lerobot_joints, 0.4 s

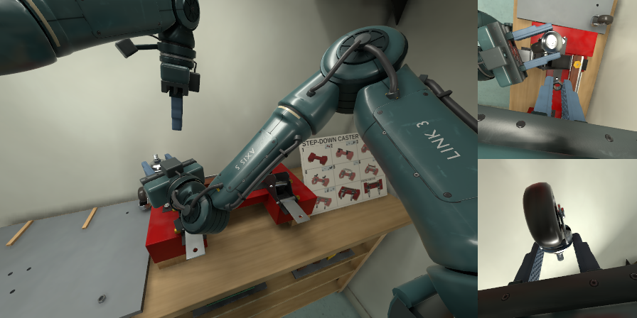R joints 124 6 -126 123 4 -76 -46, 485 78 313, 88 47 1, -47 88 0, 43. L joints 127 -5 -108 44 122 -111 134, 507 18 399, 0 19 -98, 100 -2 0, 14. Torso joints 430. Base. Head -15 31. Camera 117 -25 521, 83 -23 -52, -27 -96 0
{"right_j1.pos": 123.9, "right_j2.pos": 6.3, "right_j3.pos": -126.1, "right_j4.pos": 122.6, "right_j5.pos": 4.0, "right_j6.pos": -75.7, "right_j7.pos": -46.4, "right_grip.pos": 39, "left_j1.pos": 126.8, "left_j2.pos": -5.0, "left_j3.pos": -107.9, "left_j4.pos": 43.8, "left_j5.pos": 122.2, "left_j6.pos": -110.9, "left_j7.pos": 134.0, "left_grip.pos": 13, "t1.pos": 430.0, "forward.pos": 0.0, "left.pos": 0.0, "turn_left.pos": 0.0, "pan.pos": -15.4, "tilt.pos": 31.0}

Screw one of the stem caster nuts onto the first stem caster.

{"right_j1.pos": 123.8, "right_j2.pos": 6.1, "right_j3.pos": -126.0, "right_j4.pos": 122.4, "right_j5.pos": 4.1, "right_j6.pos": -75.7, "right_j7.pos": -46.4, "right_grip.pos": 31, "left_j1.pos": 126.8, "left_j2.pos": -4.7, "left_j3.pos": -107.9, "left_j4.pos": 44.2, "left_j5.pos": 122.1, "left_j6.pos": -110.6, "left_j7.pos": 134.1, "left_grip.pos": 0, "t1.pos": 430.1, "forward.pos": -62.4, "left.pos": 59.2, "turn_left.pos": -7.7, "pan.pos": -15.4, "tilt.pos": 31.0}
